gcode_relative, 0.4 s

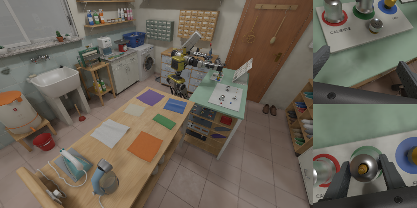R 507 -350 919, 18 -37 -91, -90 -44 0, 46. L 519 -142 952, -11 -77 -63, -99 14 0, 110. Base. Camera -1332 -1322 1797, 44 64 -63, 83 -56 1

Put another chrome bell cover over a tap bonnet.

T1 G91 G1 X-0.5 Y0.2 Z-4.3 A0.0 B0.0 C0.0 S40.4
